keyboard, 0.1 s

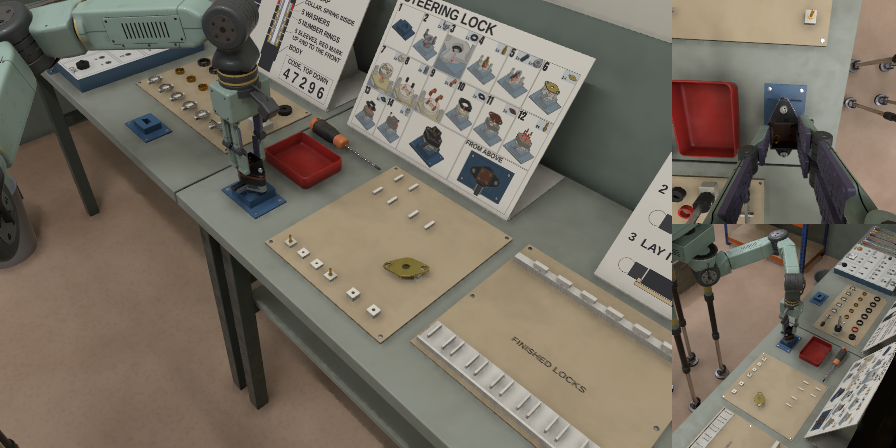R -152 592 818, 1 100 0, -71 0 -70, 31. Base. Camera 682, 0 68 73, 100 0 0

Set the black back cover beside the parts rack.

> r3 x9
